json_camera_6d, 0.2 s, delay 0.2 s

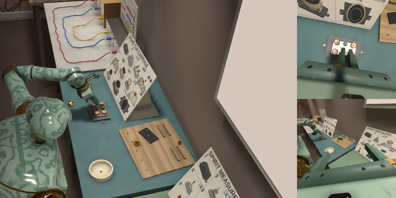R -139 340 1159, 38 -39 84, 92 10 -37, 110. L -265 15 1903, 41 59 70, 28 64 -71, 11. Base. Camera 1347, 8 -76 -65
{"right": {"position": [-0.139, 0.340, 1.159], "rotation": [-0.060, -0.916, -0.398, 0.924, 0.100, -0.369], "gripper": 0.110}, "left": {"position": [-0.265, 0.015, 1.903], "rotation": [0.869, -0.484, -0.096, 0.280, 0.645, -0.711], "gripper": 0.011}, "base": [0.000, 0.000, 0.000]}

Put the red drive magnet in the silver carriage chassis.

{"right": {"position": [-0.139, 0.340, 1.159], "rotation": [-0.059, -0.916, -0.397, 0.924, 0.100, -0.369], "gripper": 0.110}, "left": {"position": [-0.270, 0.026, 1.918], "rotation": [0.871, -0.483, -0.092, 0.286, 0.649, -0.705], "gripper": 0.000}, "base": [0.000, 0.000, 0.000]}
